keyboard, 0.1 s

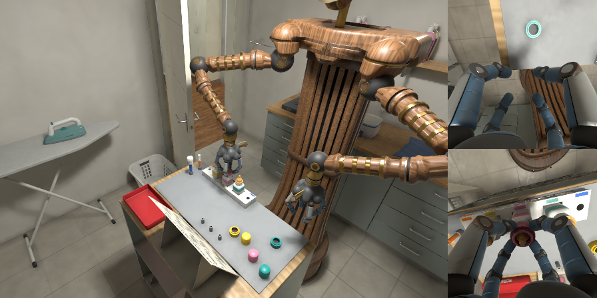R 44 918 1106, 0 100 0, -26 0 -97, 43, tips 0 -30 179, 31 0 179, 0 33 179, -32 0 178. L 373 864 761, 0 100 0, -99 0 11, 65, tips 0 42 179, 42 0 179, 0 -42 179, -42 0 179. Base. Camera 1058, 1 57 82, 100 -2 0

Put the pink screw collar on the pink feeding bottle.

R> f2 x14
